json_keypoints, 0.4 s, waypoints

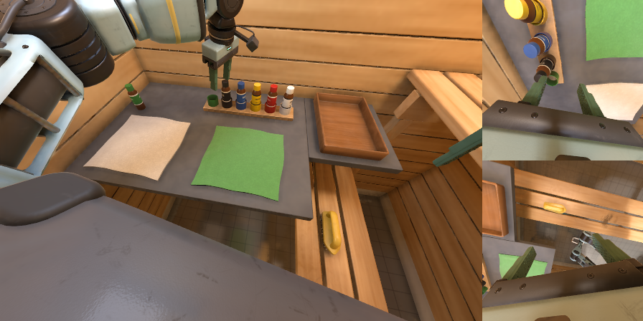R 400 -255 1022, 0 0 -100, -82 -57 0, 110. L 669 265 946, 7 17 -98, -98 18 -4, 60. Base. Head 20 54. Camera 207 25 1220, 55 20 -81, 34 -94 0
{"right": {"points": [399.6, -254.9, 1141.8, 453.3, -217.7, 1022.0, 346.7, -291.9, 1021.6]}, "left": {"points": [660.2, 244.1, 1063.6, 629.3, 272.1, 944.1, 708.1, 257.4, 947.2]}, "base": [0.0, 0.0, 0.000], "head": [0.349, 0.951]}

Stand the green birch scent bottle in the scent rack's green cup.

{"right": {"points": [399.5, -255.0, 1142.4, 453.3, -217.8, 1022.6, 346.6, -292.1, 1022.2]}, "left": {"points": [654.0, 288.7, 1066.5, 616.5, 291.2, 945.7, 694.0, 311.6, 948.7]}}
